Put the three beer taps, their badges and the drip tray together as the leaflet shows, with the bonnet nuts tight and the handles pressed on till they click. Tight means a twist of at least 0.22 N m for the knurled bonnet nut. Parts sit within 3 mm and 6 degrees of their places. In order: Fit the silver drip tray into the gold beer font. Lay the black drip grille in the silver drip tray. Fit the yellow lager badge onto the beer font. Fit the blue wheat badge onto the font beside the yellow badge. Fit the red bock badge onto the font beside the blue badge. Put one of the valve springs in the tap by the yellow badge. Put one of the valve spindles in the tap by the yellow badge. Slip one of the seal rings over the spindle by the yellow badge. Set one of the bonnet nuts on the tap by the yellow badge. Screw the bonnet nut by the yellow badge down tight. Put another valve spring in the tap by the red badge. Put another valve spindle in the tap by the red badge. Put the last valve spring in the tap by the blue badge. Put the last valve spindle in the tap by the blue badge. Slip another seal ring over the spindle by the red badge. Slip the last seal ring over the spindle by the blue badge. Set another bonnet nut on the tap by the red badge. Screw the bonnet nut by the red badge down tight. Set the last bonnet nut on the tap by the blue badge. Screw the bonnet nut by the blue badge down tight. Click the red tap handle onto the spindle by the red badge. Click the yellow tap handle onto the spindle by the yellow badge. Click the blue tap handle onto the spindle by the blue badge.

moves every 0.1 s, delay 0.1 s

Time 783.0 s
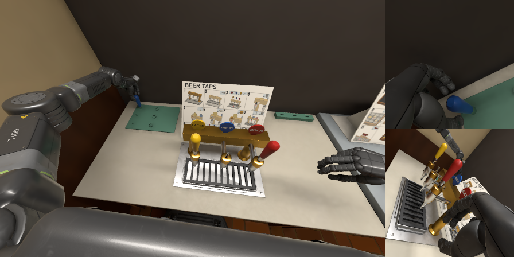C553 R605602281468592522417461540026t515526624i524567626m507568626r490540566l479539560e630560191 L413631413501600495499495400046t515484624i524423625m506423625r490460566l478461560e402562310 E507552

L500507500
L500504500
hold
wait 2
Lt500495500i500505500m500504500
hold
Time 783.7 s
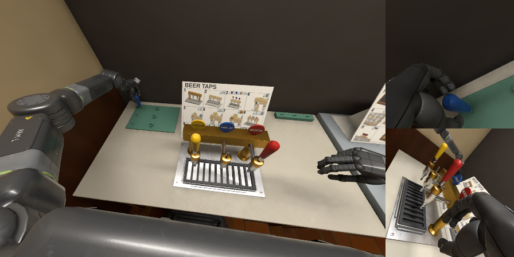C553 R605602281468592522417461540026t515526624i524567626m507568626r490540566l479539560e630560191 L413633413501600495499495400046t515484624i524423625m506423625r490460566l478461559e403564310 E507552

Lt500495500i500505500m500505500
Lt500496500i500505500m500504500
Lt500496500i500505500m500504500
Lt500496500i500505500m500504500
Lt500496500i500505500m500504500
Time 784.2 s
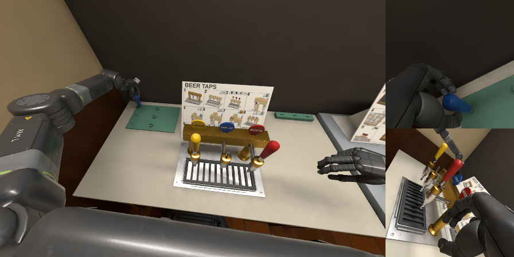C553 R605602281468592522417461540026t515526624i524567626m507568626r490540566l479539560e630560191 L413633413501600495499495400033t515478624i524430625m506429625r490460566l478461559e403564310 E507552

Lt500496500i500505500m500504500
Lt500496500i500505500m500504500
Lt500501500i499500500m500505500
Lt500496499i499502499m500501500
Lt501491498i499504499m500501499r500500498l501500499
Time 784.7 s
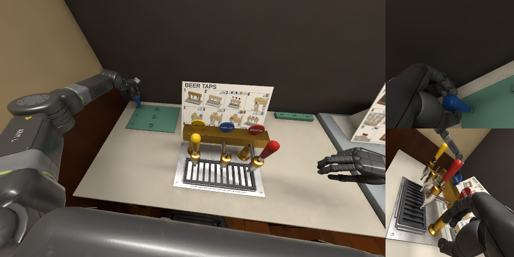C553 R605602281468592522417461540026t515526624i524567626m507568626r490540566l479539560e630560191 L413633413501600495499495400025t515475625i524436626m506435625r490460566l478461559e403564310 E507552

Lt501489498m500501499r500500497l501499497
Lt501491498i500505499m500503499
Li499506498r500500497l501500497
Lt501490498i499507498m500505498r500500497l500500498
L499497500t501484496i499509497m499508497l500500498
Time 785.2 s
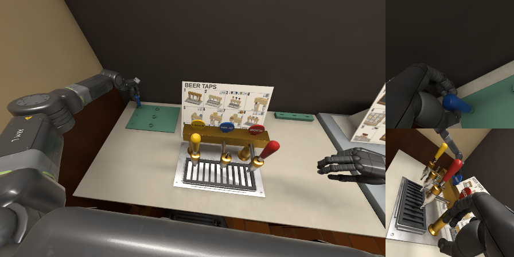C553 R605602281468592522417461540026t515526624i524567626m507568626r490540566l479539560e630560191 L413633413501600495499495400023t515473624i524436626m506435625r490460562l479460556e403564310 E507552

L499493500t501482495i499510497r500500497l500500498
L499487501t502481494i498511497m500508497l500499498e498490500
L500484500t502481494m500509497r500499497l500499498
L500481500t502481494l500499498
L500480499t502480494r500499498
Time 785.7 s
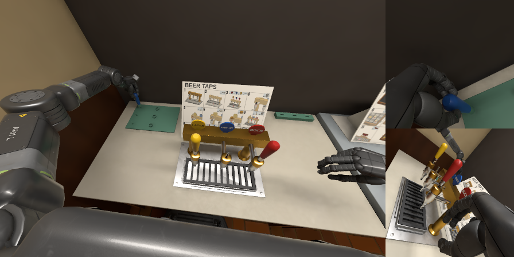C553 R605602281468592522417461540026t515526624i524567626m507568626r490540566l479539560e630560191 L413628413501600495499495400022t515472624i524436626m506435625r490459558l478459553e402561310 E507552

L501479498i498512496r500499498l500499499
L504478495500502500500m500510496
L509477489500505500500t502479494r500499499
L513475484500508500500r500499499
L519475478500511500500t503478493
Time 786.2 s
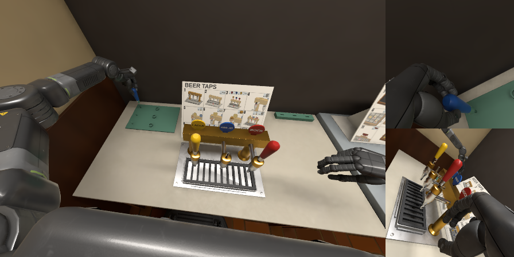C553 R605602281468592522417461540026t515526624i524567626m507568626r490540566l479539560e630560191 L416618410501600495494495400022t515472624i524437626m506435625r490458556l478458551e398556308 E507552

L524473473500514500500i498512496
L527475468499515500500t503477493m499511496
L529476466499515500500e483488483
L529478466499514499500
L528478468499514499500
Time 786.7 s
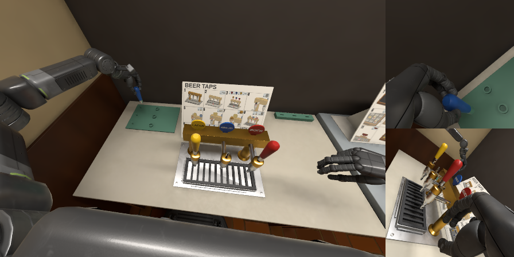C553 R605602281468592522417461540026t515526624i524567626m507568626r490540566l479539560e630561191 L428607398499600495474495404021t515472624i524437625m506436625r490457556l478458551e389551300 E507552

L528479468499514499500
L529477468500514500500
L529477468500513500500
L529477468499513500500
L529478469499513499500e497491496
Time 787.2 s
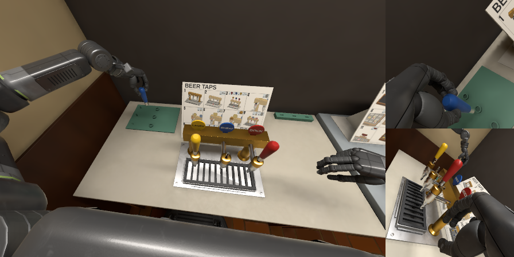C553 R605602281468592522417461540026t515526624i524567626m507568626r490540566l479539560e630561191 L443597382498600496453495412021t515472624i524437626m505436625r490457556l478458551e383548294 E507552

L529478470499514499500
L529479469499514500500
L528479468499513500500
L528479466499513500500
L527478466500512500500
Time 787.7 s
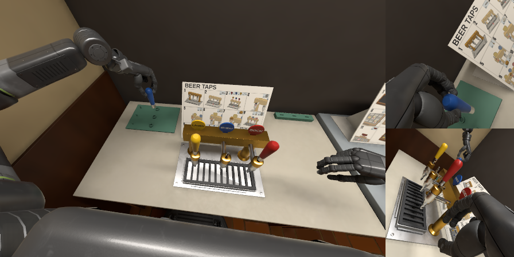C553 R605602281468592522417461540026t515526624i524567626m507568626r490540566l479539560e630561191 L459585365497600495432495426021t515472624i524437626m505436625r490457556l478458551e382544293 E507552

L527477466500512500500
L526476468500511499500
L526475468499511499500t501478492i498513496e506487504
L527475468499511500500
L529478468499512500500
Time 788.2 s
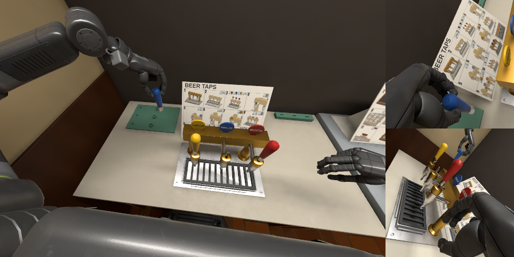C553 R605602281468592522417461540026t515526624i524567626m507568626r490540566l479539560e630560191 L473573347496600496419495441021t515472624i524437625m505436625r490457556l478458551e384539294 E507552

L530481470499511500500
L531487471499510500500
L532490472500510500500
L534493473500509499500e519486514
L537493474500507499500
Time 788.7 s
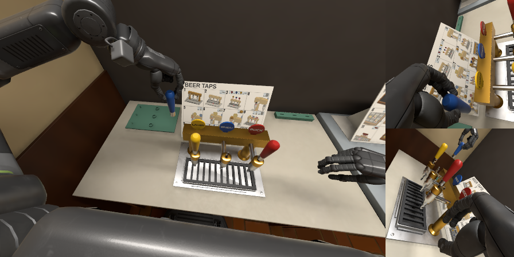C553 R605601281468592522417461540026t515526624i524567626m507568626r490540566l479539560e630560191 L489566332495600497410494457021t514472624i524437625m505436625r490457556l478458551e390533299 E507552

L539495475499506499500
L540497475499506500500
L540498476500506500500
L540499476500505500500
L540502476500504499500e538485516
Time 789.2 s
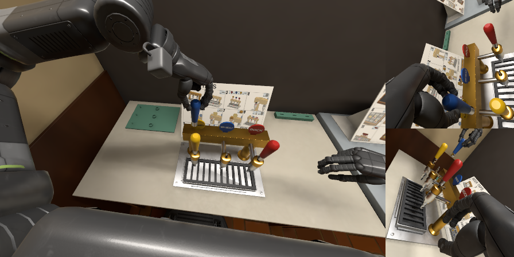C553 R605602281468592522417461540026t515526624i524567626m507568626r490540566l479539560e629560191 L509564319495600497406494466021t514472624i524437625m505436625r490457556l478458551e404526308 E507552

L540505476500503499500
L539508476500503499500
L536511476500503500500
L529515478
L521518482e528496506
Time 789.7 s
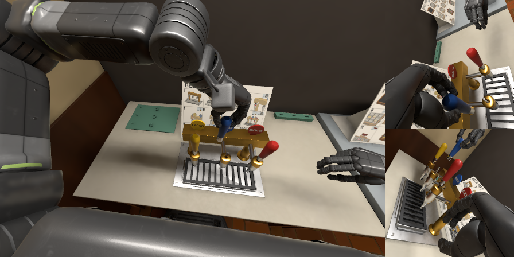C553 R604602281468592522417461540026t515526624i524567626m507568626r490540566l479539560e629561191 L528568306494600498404494472021t514472624i524437625m505436625r490457556l478458551e423521315 E507552

L514518486t503478493m500511495
L508515490
L503509495
hold
hold
